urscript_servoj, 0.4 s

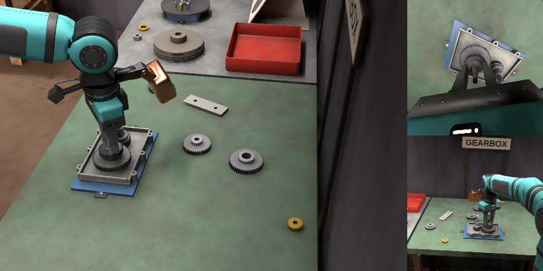R joints 19 -5 110 0 75 -19, 569 -176 911, 0 0 -100, 0 100 0, 32. Camera 379 -986 1563, 35 70 -62, 89 -46 -1
servoj([0.3317, -0.0852, 1.9208, -0.0028, 1.3039, -0.3269])
rq_move(182)

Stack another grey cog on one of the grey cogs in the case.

servoj([0.3303, -0.0824, 1.9225, -0.0033, 1.3021, -0.3325])
rq_move(135)
